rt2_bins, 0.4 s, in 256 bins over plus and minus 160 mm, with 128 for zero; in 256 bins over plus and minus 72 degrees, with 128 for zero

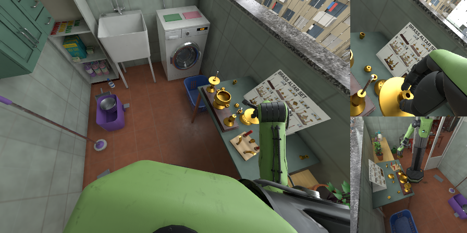R 474 -333 369, 9 -6 -99, 77 -63 11, 13, tips 14 34 124, 24 62 125, 7 63 124, -10 43 56. Base. Camera 113 11 886, 47 9 -88, 18 -98 0

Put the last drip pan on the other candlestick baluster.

0 185 135 117 128 128 141 255 128 128 128 128 128 128 128 128 128 128 128 128 128 128 128
